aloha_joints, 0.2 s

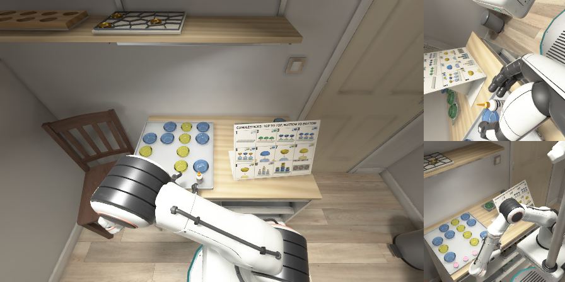R joints -75 50 104 -74 105 -119, 361 272 123, 90 -43 -9, -42 -76 -50, 65, tips 21 24 177, 34 110 178, 9 110 178, -14 57 94, -30 56 85. Torso joints 586. Base. Head 0 50. Camera 17 159 828, 64 0 -77, 0 -100 0
[-1.313, 0.876, 1.817, -1.292, 1.839, -2.086, 0.48, 0.021, 0.024, 0.177, 0.034, 0.110, 0.178, 0.009, 0.110, 0.178, -0.014, 0.057, 0.094, -0.030, 0.056, 0.085, 0.586, 0.000, 0.000, 0.000, -0.001, 0.881]

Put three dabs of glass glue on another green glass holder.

[-1.334, 0.871, 1.884, -1.312, 1.803, -2.164, 0.48, 0.021, 0.024, 0.177, 0.034, 0.109, 0.178, 0.009, 0.110, 0.178, -0.014, 0.057, 0.094, -0.030, 0.056, 0.085, 0.586, 0.000, 0.000, 0.000, -0.002, 0.881]
